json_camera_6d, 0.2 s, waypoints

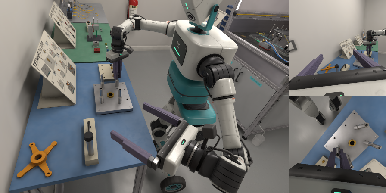R -165 -121 1042, -11 76 64, -65 43 -63, 16. L -34 66 486, -81 -39 43, 58 -49 65, 128. Base. Camera 709, 11 -76 -64
{"right": {"position": [-0.165, -0.121, 1.042], "rotation": [0.748, 0.488, -0.450, -0.653, 0.425, -0.626], "gripper": 0.016}, "left": {"position": [-0.034, 0.066, 0.486], "rotation": [0.045, -0.780, -0.624, 0.578, -0.489, 0.653], "gripper": 0.128}, "base": [0.000, 0.000, 0.000]}

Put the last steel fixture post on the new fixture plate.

{"right": {"position": [-0.166, -0.111, 1.048], "rotation": [0.748, 0.488, -0.450, -0.654, 0.425, -0.626], "gripper": 0.000}, "left": {"position": [-0.034, 0.066, 0.486], "rotation": [0.046, -0.779, -0.625, 0.576, -0.490, 0.654], "gripper": 0.128}, "base": [0.000, 0.000, 0.000]}
